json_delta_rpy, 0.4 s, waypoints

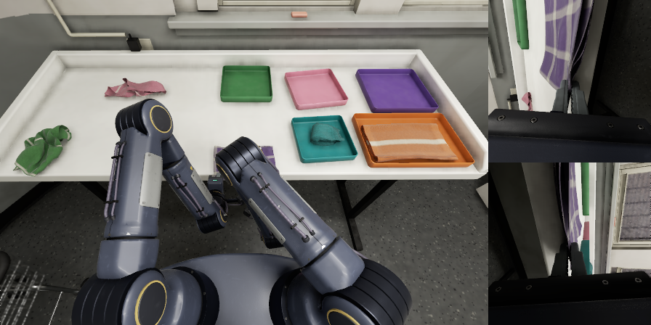R 467 -98 6, 99 0 -16, 16 0 99, 4. L 470 94 11, 88 0 -47, -47 0 -88, 5. Base. Head 0 56. Camera 44 1 748, 56 0 -83, 0 -100 0

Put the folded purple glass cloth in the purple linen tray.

{"right": {"position": {"x": 5.9, "y": -0.7, "z": 16.0}, "rotation": {"roll": 0.0, "pitch": 4.0, "yaw": 0.0}, "grip": 0.02}, "left": {"position": {"x": 5.5, "y": 0.0, "z": 16.9}, "rotation": {"roll": 0.1, "pitch": 0.2, "yaw": 0.0}, "grip": 0.02}, "base": {"forward": -0.1, "left": 0.1, "turn_left": 0.0}, "head": {"pan": -0.1, "tilt": 0.0}}
